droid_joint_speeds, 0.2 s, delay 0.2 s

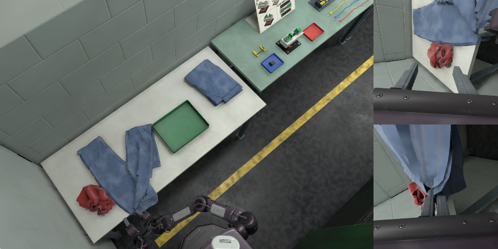R joints 59 -16 -120 52 5 -56 -144, 572 217 16, 88 23 -42, -47 20 -86, 3. L joints 63 88 -70 135 -36 -40 25, 518 287 248, 82 -1 -57, -57 0 -82, 66. Torso joints 752. Base. Camera 211 113 2206, 27 -24 -93, -64 -77 1

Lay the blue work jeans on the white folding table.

[-0.06, -0.10, -0.02, -0.12, 0.00, 0.00, 0.01, 1.00, 0.00, 0.00, 0.00, 0.00, 0.00, 0.00, 0.00, 0.40, 0.000, 0.000, 0.000, 0.00]
